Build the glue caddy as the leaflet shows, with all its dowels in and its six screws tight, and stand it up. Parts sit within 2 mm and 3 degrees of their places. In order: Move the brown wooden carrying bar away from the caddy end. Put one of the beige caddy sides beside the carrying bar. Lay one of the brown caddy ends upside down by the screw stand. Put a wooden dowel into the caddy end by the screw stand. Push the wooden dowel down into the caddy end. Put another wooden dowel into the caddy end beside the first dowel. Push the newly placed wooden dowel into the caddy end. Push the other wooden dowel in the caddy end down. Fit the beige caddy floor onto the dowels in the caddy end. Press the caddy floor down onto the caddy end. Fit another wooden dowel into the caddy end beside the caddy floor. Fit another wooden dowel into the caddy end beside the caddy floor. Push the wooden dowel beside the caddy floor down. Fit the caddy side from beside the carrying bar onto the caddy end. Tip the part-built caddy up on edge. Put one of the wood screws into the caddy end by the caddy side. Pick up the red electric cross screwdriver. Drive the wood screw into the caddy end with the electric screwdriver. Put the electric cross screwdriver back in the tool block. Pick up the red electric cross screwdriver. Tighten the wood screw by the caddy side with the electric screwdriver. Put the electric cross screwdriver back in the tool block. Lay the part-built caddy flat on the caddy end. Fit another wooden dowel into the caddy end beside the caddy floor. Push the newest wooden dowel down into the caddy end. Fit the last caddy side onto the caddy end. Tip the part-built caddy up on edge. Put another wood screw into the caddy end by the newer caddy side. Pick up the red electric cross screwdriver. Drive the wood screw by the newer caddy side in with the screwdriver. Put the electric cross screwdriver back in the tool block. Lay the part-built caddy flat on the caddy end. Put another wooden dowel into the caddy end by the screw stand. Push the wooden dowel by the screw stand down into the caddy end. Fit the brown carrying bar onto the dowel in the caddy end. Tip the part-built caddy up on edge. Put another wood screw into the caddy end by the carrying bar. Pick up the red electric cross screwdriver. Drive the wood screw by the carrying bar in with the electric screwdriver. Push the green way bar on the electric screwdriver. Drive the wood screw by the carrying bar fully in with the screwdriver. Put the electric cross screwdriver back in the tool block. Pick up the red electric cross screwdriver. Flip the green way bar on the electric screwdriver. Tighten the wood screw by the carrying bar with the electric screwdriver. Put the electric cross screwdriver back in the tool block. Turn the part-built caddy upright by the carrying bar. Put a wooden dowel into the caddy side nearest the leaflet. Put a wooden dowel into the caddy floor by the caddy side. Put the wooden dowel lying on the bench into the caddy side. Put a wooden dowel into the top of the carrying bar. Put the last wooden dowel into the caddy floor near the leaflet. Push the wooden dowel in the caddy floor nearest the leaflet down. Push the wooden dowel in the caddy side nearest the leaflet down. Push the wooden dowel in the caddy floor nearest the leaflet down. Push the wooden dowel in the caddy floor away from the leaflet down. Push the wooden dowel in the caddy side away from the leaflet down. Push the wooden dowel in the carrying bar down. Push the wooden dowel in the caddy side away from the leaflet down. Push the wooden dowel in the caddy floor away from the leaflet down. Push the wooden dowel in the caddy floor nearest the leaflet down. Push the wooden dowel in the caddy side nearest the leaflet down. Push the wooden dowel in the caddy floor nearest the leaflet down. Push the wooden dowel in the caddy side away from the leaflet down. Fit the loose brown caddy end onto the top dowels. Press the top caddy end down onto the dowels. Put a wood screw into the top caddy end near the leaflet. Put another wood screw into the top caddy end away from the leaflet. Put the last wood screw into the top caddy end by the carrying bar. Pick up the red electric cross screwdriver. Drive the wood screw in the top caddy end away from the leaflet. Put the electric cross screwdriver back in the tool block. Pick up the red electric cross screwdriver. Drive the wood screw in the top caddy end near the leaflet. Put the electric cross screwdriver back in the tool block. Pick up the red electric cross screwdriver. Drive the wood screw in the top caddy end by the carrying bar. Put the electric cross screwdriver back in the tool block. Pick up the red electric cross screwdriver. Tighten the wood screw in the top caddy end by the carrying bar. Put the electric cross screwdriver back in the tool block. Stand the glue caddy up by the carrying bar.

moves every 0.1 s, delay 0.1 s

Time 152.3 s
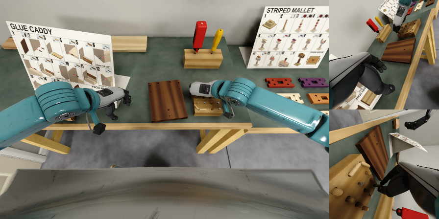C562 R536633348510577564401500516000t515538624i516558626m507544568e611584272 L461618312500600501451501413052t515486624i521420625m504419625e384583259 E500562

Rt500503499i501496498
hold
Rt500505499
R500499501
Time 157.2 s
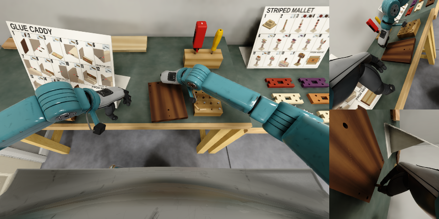C562 R507638366510577563401500516000t515539624i516558626m507544566e581590289 L461618312500600501451501413052t515486624i521420625m504419625e384583259 E500562

R500501500
R499503500
hold
hold
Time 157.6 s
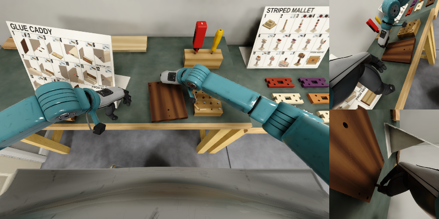C562 R507639366510577563401500516000t515539624i516558626m507544567e581590289 L461618312500600501451501413052t515486624i521420625m504419625e384583259 E500562

hold
R500501500
R499502500
hold
hold
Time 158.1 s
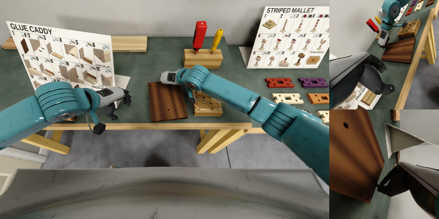C562 R507639366510577564401500516000t515539624i516558626m507544567e580590289 L461618312500600501451501413052t515486624i521420625m504419625e384583259 E500562

hold
Rt500505498i501495498
R500502501t500506498
R500503501t500507498i501494498m500500499
R499504500t501506499i501495499
R500505500t501506498i501495498
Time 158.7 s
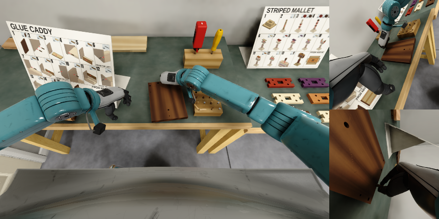C562 R506640366510577564401500516000t514539624i516557625m507544567e580591289 L461618312500600501451501413052t515486624i521420625m504419625e384583259 E500562

R500504501t502507498m500501499
R500504501m500501498
R500504501
R500504500
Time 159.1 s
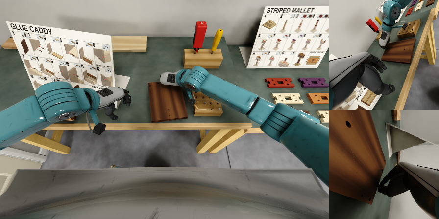C562 R506641366510577564401500516000t514538624i516557625m507545566e580591288 L461618312500600501451501413052t515486624i521420625m504419625e384583259 E500562

hold
hold
hold
R500503500
R499503500
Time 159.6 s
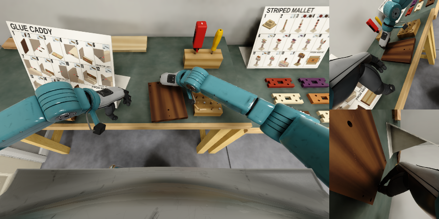C562 R506641366510577564401500516000t514538624i516557625m507545565e580591288 L461618312500600501451501413052t515486624i521420625m504419625e384583259 E500562

R499504500
R499504500
hold
hold
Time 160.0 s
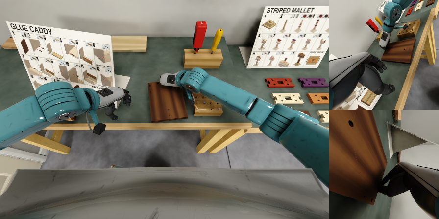C562 R506642366510576564401500516000t514538624i516557625m507545565e579591288 L461618312500600501451501413052t515486624i521420625m504419625e384583259 E500562

Rt501506498i500497499
Rt500502500i500499500
Rt500499500i500501500
Rt500499500
Rt501499500i500503500
R500502500t501498499i500504500
hold
Rt500498500i500504501
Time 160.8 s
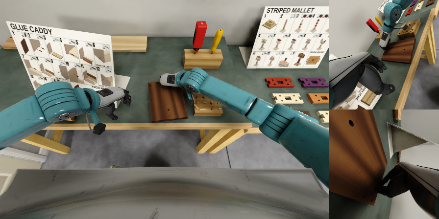C562 R506642366510576564401500516001t515535624i516558624m507545565e579591288 L461618312500600501451501413052t515486624i521420625m504419625e384583259 E500562

Rt500499500i500504501
Ri500505501
Ri499505501
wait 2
R500495500t501498500i499505502m499499510
R500488501t501500500i500503501
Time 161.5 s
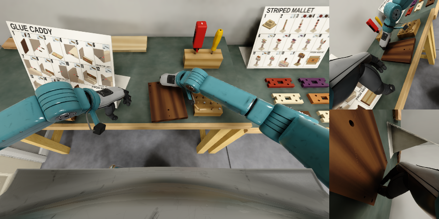C562 R506642366510577563401500516004t514534624i516561624m507545565e580591288 L461618312500600501451501413052t515486624i521420625m504419625e384583259 E500562

R499484502t501505499i501496499m500499505
R498485501t500499500i500497500m500500502
R499491500
R500497500
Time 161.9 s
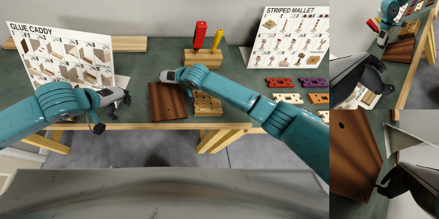C562 R506637366510577564401500516001t515536624i516561625m506543573e580590289 L461618312500600501451501413052t515486624i521420625m504419625e384583259 E500562

hold
hold
R500497500
R499495500t500501500i500497500
R500495501t500504500i500495500
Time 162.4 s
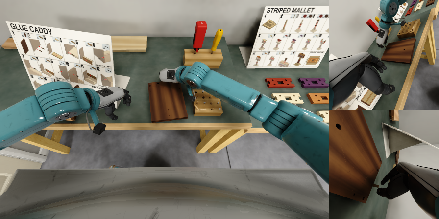C562 R506635366510577564401500516004t515533624i516561626m506543574e581589290 L461618312500600501451501413052t515486624i521420625m504419625e384583259 E500562

R500497501i500495500
Rt500504500i501494500
R500500500t500503500i501494500
R500503499t500503500i501494499
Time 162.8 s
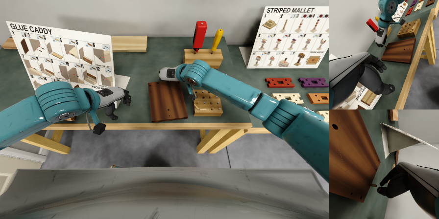C562 R506634366510577563401500516000t515537624i516555626m506543574e581589290 L461618312500600501451501413052t515486624i521420625m504419625e384583259 E500562

R500507499t500503500
R500509500t500504500
R500508500t500504500i500499500
R500507500t500501500i500499500
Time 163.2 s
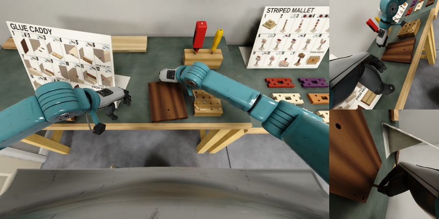C562 R506636366510577564401500516000t515539624i517551625m506543574e580589289 L461618312500600501451501413052t515486624i521420625m504419625e384583259 E500562

R500508500t501506498i501494498m500500499
R500509500
R500509500t503507498m500500498
R501508500i501493497
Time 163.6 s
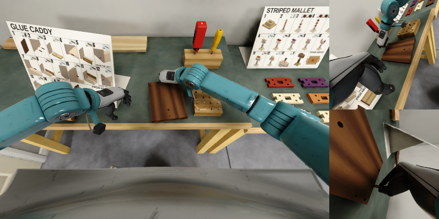C562 R505638367510576564401499516000t511541624i517551625m506543573e579590289 L461618312500600501451501413052t515486624i521420625m504419625e384583259 E500562

Rt505506498i501493497m500500498
Rt505506498i501493497
Rt506506498i502492497
Rt506506498i502491497m500500499
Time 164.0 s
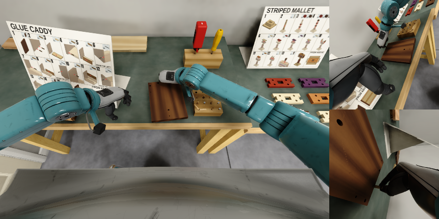C562 R505638367510576564401499515000t510545622i517549625m506543571e579590289 L461618312500600501451501413052t515486624i521420625m504419625e384583259 E500562

Rt506507498i502490496 Lt515494501i501490500m500496501
Rt505507498i501489496m500500499 Lt542471493i502471495m500480502
Ri501489495m500500499 Lt552448477i504452483m500458497
Rt506508497i502489495 Lt536433460i505452475m500441482
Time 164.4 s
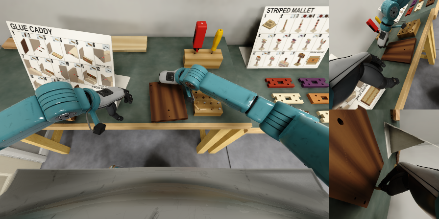C562 R505639366510576564401500516000t510547622i518546624m506543570e579590289 L461618312500600501451501413053t557461619i523390620m504398627e384583259 E500562

Rt506511496i502487494m500500499 Lt503436455i503471481m500455480
Rt505511496i500488494 Lt485458470i502488490
Rt504509496 Lt489483488i501494494m500490491
Rt506510496i501488494m500500499 Lt496499501i497506506m500502502
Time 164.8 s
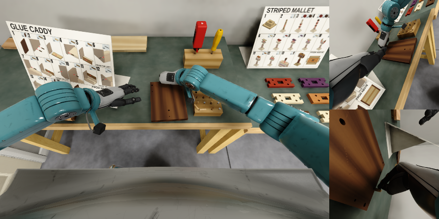C562 R506640366510577563401500516000t510551620i519542622m506544569e579590289 L461618312500600501451501413028t561399575i526360601m504352607e384583259 E500562

Rt507510496 Lt497514510i491536524m499543519
Rt507511496i502487493 Lt487528513i491570528m500590504
Rt508512495i503487492 Lt475540507i495579515m502593465
Rt508513495i503486492m500500499 Lt467542494i499553502m503557453
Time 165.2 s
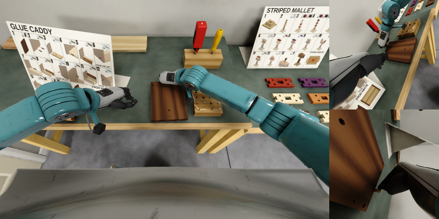C562 R506640366510577563401500516000t509552620i519539621m506544569e579590289 L461618312500600501451501413000t551418588i517410628m503422621e384583259 E500562

Rt508515494i503486492 Lt475531493i500523497m502517469
Rt508516493 Lt488515496i500507498
Rt508517492i503485490m500500499 Lt494505499i500504499m500501494
R500499500t508517492i503484490m500500498 Lt497502499i500504499m500500495
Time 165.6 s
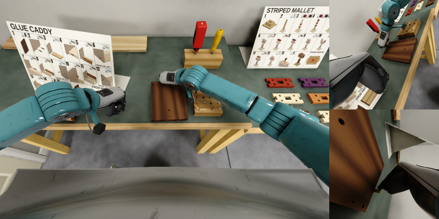C562 R506640366510577563401500516000t510552620i519539621m506544568e579590289 L461618312500600501451501413000t524454582i517449626m506457579e384583259 E500562

R499495500t508518491i503484489 Lt498502499
R498490500t508516493i503487492m500500497 Lt499501498
R501487498t505490504i497514505m500500497e506494503
R505486494m500500498 L501501501i500501500
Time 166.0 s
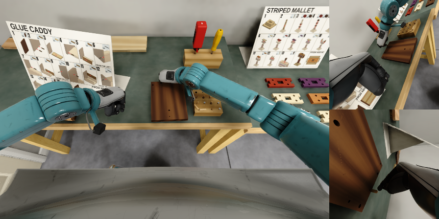C562 R506636366510577564401500516000t509552621i519539621m506545566e580589290 L461618312500600501451501413000t521456580i517451625m506457575e384583259 E500562

R511490490t506490504i498513505m500499501 L505502505
R516495486t507488504i498514505m500501503 L511503510502500498500
R519497485t506485504i497517505m500499505 L516505517503500497500
R519498485t507487504i498514504 L520506522504500496500
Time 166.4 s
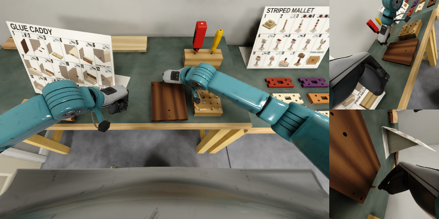C562 R511633361510577563401500516000t509551620i519541621m506545567e586589288 L464619316502600502451503413000t521456580i517453624m506457575e386584260 E500562

R518498485t507484505i497518505m500499503 L522505525504500496500
R518499484t507488504i498513504m500499504 L521504526505500496500
R519498483t507486504i497515504 L521503526505500495500
R520497482t507489503i498513503 L522503526505500495500
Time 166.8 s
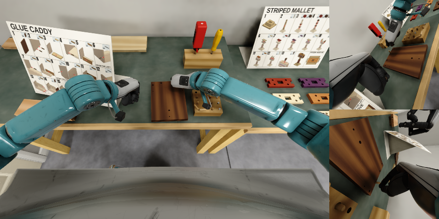C562 R519632355510577564401500516000t508545621i518546622m506543573e595589282 L473621327508599508452511413000t521456580i517453624m506457575e395590265 E500562

R520496484t506491502i498511502 L521504525505500495500
R520497485t501498500i499503500 L520505524505500496500
R520498484t500497500i499504500 L520505524505500496500
R519500484 L521505525505500495500
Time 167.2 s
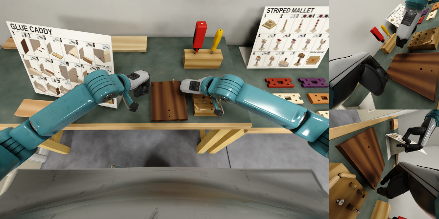C562 R527631348510577564401500516003t515533624i516560625m506543574e605587276 L483623338514598515453520414000t521456580i517453624m506457575e403594270 E500562

R518502484 L521506524505500495500
R516504485 L521505524505500495500
R511506489 L521505524505499495500
R506508494 L522505524504499496500
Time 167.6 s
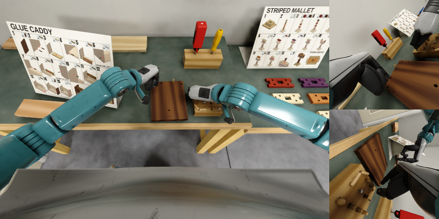C562 R535632341510576564401500516006t515532624i515562625m506543574e612584269 L492625349521595521454529416000t521456580i517453624m506457575e412597274 E500562

R503508497 L524506523503500498500
R501506499 L526506522
R500504500 L526507521e526495517
L523508519500500499500e525494515
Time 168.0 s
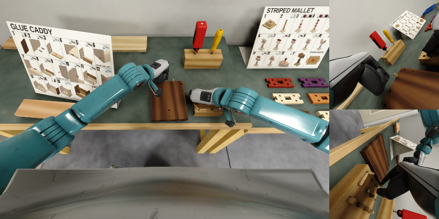C562 R536635340510577564401500516006t515532624i515562625m506543574e613585267 L504628360523594524455533417000t521456580i517453624m506457575e426597282 E500562

L516509514
L509511509
L504510504
L501508501
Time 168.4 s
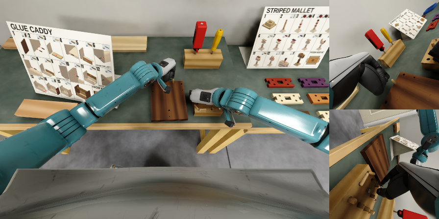C562 R536635340510577563401500516006t515532624i515562625m506543574e613585267 L509632365524594524455533417000t521456580i517453624m506457575e432596284 E500562

L500505500
hold
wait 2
L500500501
L500501502
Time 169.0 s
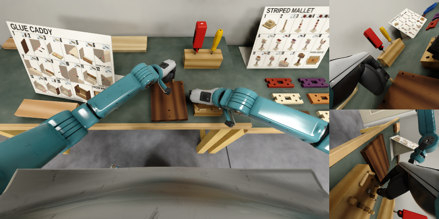C562 R536635340510577563401500516006t515532624i515562625m506543574e613585267 L509634365524594524455533417000t521456580i517453624m506457575e432596284 E500562

L501501504
L501501504
L501502503
L501504501
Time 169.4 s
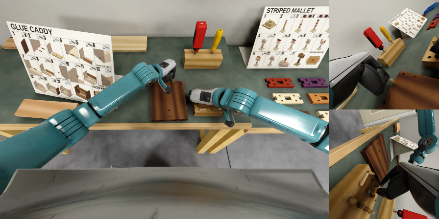C562 R536635340510577563401500516006t515532624i515562625m506543574e613585267 L509634366524594524456533417000t521456580i517453624m506457575e433596284 E500562

L500504500
L500504499
L500504500
hold
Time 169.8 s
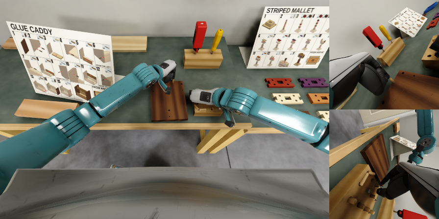C562 R536635340510577563401500516006t515532624i515562625m506543574e613585267 L509636366524594524456533417000t521456580i517453624m506457575e434596284 E500562

L500502501
hold
hold
hold
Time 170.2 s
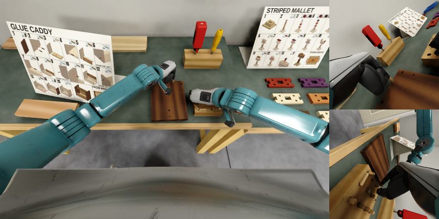C562 R536635340510577563401500516006t515532624i515562625m506543574e613585267 L509637367524594524455533417000t521456580i517453624m506457575e434596284 E500562

L500501500
L500502500i500498501
L501503500
L501505500
L501506499
L500507499
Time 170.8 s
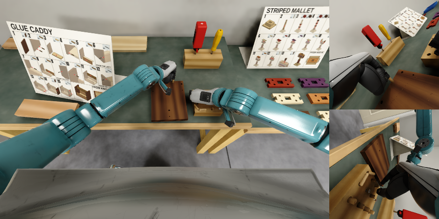C562 R536635340510577564401500516006t515532624i515562625m506543574e613585267 L509637367524594525456533417000t521456580i518453624m506457575e435596284 E500562

L500508499
L499509500
L499509500i499498501
hold
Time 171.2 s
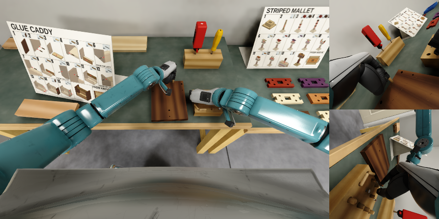C562 R536635340510577564401500516006t515532624i515562625m506543574e613585267 L510637367525594525456534417000t521456580i518453624m506457575e435596284 E500562

hold
L499509499
L499510499i499497501
hold
L499511499i499496501
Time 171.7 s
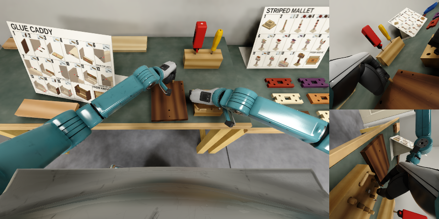C562 R536635340510577564401500516006t515532624i515562625m506543574e613585267 L510638367525593525456534417000t521456580i517453624m506457575e435596284 E500562

hold
L499512499
L498512499
L498512499i499495502
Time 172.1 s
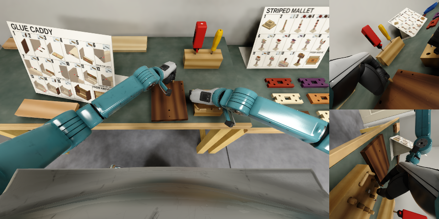C562 R536635340510577564401500516006t515532624i515562625m506543574e613585268 L510638367525593525456535417000t521456580i517453624m506457575e435596284 E500562

L497513499
hold
Li499499500
hold
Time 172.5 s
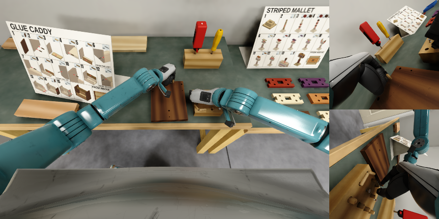C562 R536635340510577563401500516006t515532624i515562625m506543574e613585267 L509641366524594524455533417000t521456580i516447626m506457575e435597283 E500562

Li499500500
Li500503499
hold
L500498500i500504499
